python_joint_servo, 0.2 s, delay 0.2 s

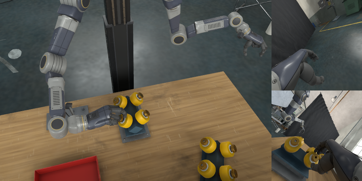R joints 37 51 -57 42 122 -94 -106, 524 -132 126, 0 71 -71, -10 70 70, 38, tips 15 20 124, 24 73 125, 6 73 126, -10 40 66, -21 39 59. L joints 92 23 -18 85 24 -58 -15, 266 698 81, 19 16 -97, -49 -84 -23, 62, tips 15 -8 124, 24 -85 125, 6 -85 125, -10 -40 67, -21 -39 59. Torso joints 665. Base. Camera 1009 -188 870, -63 16 -76, 26 97 0
right.servo_j([0.645, 0.884, -0.990, 0.730, 2.134, -1.642, -1.854])
right.gripper.move(0.038)
right.move_thumb(0.015, 0.020, 0.124)
right.move_index(0.024, 0.073, 0.125)
right.move_middle(0.006, 0.073, 0.126)
right.move_ring(-0.010, 0.040, 0.066)
right.move_little(-0.021, 0.039, 0.059)
left.servo_j([1.599, 0.395, -0.316, 1.479, 0.410, -1.012, -0.257])
left.gripper.move(0.062)
left.move_thumb(0.015, -0.008, 0.124)
left.move_index(0.024, -0.085, 0.125)
left.move_middle(0.006, -0.085, 0.125)
left.move_ring(-0.010, -0.040, 0.067)
left.move_little(-0.021, -0.039, 0.059)
torso.move(0.665)
base.move(0.000, 0.000, 0.000)

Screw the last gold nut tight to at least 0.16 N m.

right.servo_j([0.488, 1.021, -1.019, 0.487, 2.141, -1.850, -2.238])
right.move_thumb(0.015, 0.021, 0.124)
right.move_middle(0.006, 0.073, 0.125)
right.move_little(-0.021, 0.039, 0.060)
left.servo_j([1.600, 0.395, -0.315, 1.481, 0.412, -1.014, -0.258])
left.move_thumb(0.015, -0.009, 0.124)
left.move_index(0.024, -0.084, 0.125)
left.move_ring(-0.010, -0.040, 0.066)
